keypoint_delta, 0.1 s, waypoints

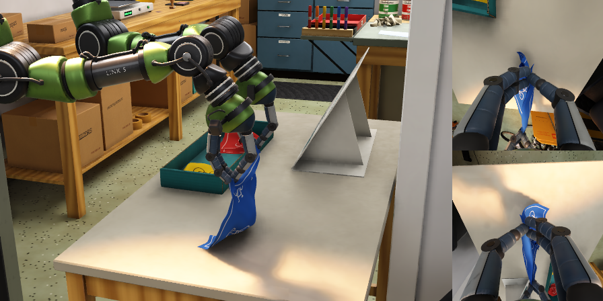R 3 441 1110, 0 100 0, -96 0 26, 0, tips 0 -7 146, 12 4 147, -12 4 147. L 56 442 1302, 0 100 0, 96 0 -27, 0, tips 0 8 146, 12 -4 146, -12 -4 147. Base. Camera 621, 0 34 94, 100 1 0

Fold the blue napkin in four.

R521453479498500496499500498t500509496i500493497m500493497 L531454482500500499500500499t500492496i500506498m500508497 B500500500
